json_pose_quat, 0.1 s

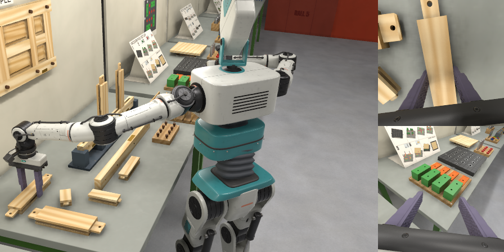R 668 -312 222, 84 -20 -50, -23 -97 0, 82. L 218 770 15, 0 0 -100, 68 73 0, 52. Base. Camera -1110 931 939, 76 -48 -45, -51 -86 6
{"right": {"position": [0.668, -0.312, 0.222], "rotation": [0.057, 0.860, -0.102, 0.496], "gripper": 0.082}, "left": {"position": [0.218, 0.770, 0.015], "rotation": [0.001, 0.365, 0.931, 0.001], "gripper": 0.052}, "base": [0.000, 0.000, 0.000]}

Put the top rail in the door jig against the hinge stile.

{"left": {"position": [0.218, 0.770, 0.017], "gripper": 0.042}}
